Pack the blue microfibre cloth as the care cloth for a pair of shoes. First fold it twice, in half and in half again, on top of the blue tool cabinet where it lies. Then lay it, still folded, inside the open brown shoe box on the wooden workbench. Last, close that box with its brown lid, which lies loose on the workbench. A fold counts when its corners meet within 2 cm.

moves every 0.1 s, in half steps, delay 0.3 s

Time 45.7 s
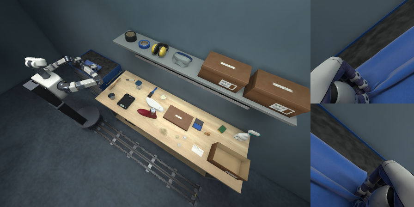C560 R286812576512597521547476585001t515531624i520547625m503546625r488547622l473549610e332774489 L224812608512597521453524415000t515463624i522449626m504449625r488453622l473452609e130805572

Rt499485501i500526499m501525500r500519499 Lt500522501i499480500m500480501r500476500
Ri500517499r501508498 Lt500514500i499487498m500486500r501486499l502491499
Rt500496500r501504498l502507499 Lr501493498l502493498
Ri500502500 Li500498499r501498499
hold
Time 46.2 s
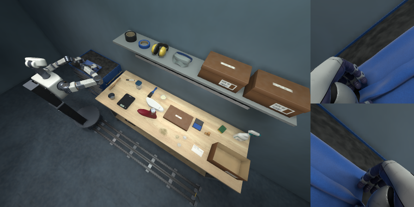C560 R286812576512597521547476585037t515519624i521572625m504572626r487574623l471574610e332774489 L224812608512597521453524415037t515480625i521427627m504429626r487427623l471427611e130805572

Rr500501500l500501500
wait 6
R508498480494500503500 L480498498494500503500
R516494460487500507500 L460494498489500506500
R521476451482500510500e522474460 L452476498483500509500
R522454460479500510500e515460473 L458454501479500510500
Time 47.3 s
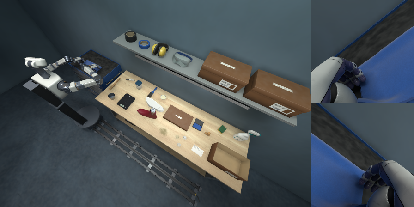C560 R286812576512597521547476585044t515517624i521576625m504576625r487577621l472579609e332774489 L224812608512597521453524415044t515483624i521424625m504424625r488423622l473421609e130805572

R521422478478500512500 L473422508476500513500
R517406494476500511500 L486406512476500513500
R510424504483498509500 L499424510485500507500
L500468503493500504500
hold
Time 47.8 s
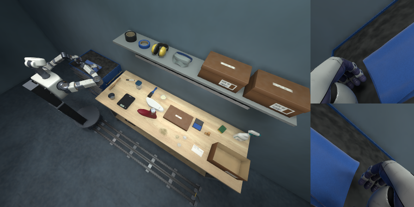C560 R290806567505599509548490587044t515517624i521576625m504576625r487577621l472579609e335768482 L215807608505599509452511413044t515483624i521424625m504424625r488423622l473421609e128798574

hold
hold
hold
R472500515500486500500 L506502508501516499500
R446500528499470499500 L512502517500532497500
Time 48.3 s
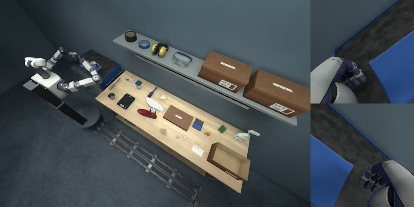C560 R292794566500600500548500588044t515517624i521576625m504576625r487577621l472579609e335763483 L214795609500600500452500412044t515483624i521424625m504424625r488423622l473421609e133792578

R429502537499460499500e477494542 L515502525500540497500
R430504539497458500500e478496540 L516502526500540497500e497498500
R432502537497458500500 L519502524500540497500
R432500537499458501500 L518500522503540497500
R430504536500458500500 L516506521503542497500
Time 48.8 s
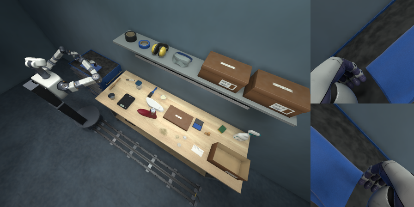C560 R283795571501600499533501594044t515517624i521576625m504576625r487577621l472579609e332763489 L216795612501600500437500422044t515483624i521424625m504424625r488423622l473421609e133793578

R432502537500460500500 L516504524500542497500
R432504537499460499500 L518502525500540497500
R432504537497460500500 L519502524500540497500
R430502536497458500500 L518502522501540496500
R430500536500460500500e454498545 L516502521501542496500
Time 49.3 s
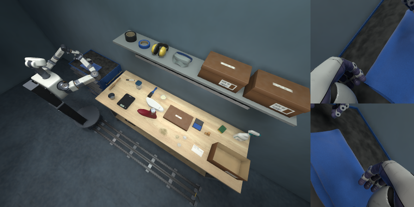C560 R266795580502600497497503600044t515517624i521576625m504576625r487577621l472579609e325764500 L220796617503600500414502449044t515483624i521424625m504424625r488423622l473421609e135792578

R430502536500460500500e453500544 L516502524503542497500e537490510
R432502537500460500500e450502544 L516502524501540499500e524490504
R432502537499460501500 L516500524501540499500e541478509
R432506534497458500500 L516508521501540499500
R433506536499458499500 L517506517500542497500
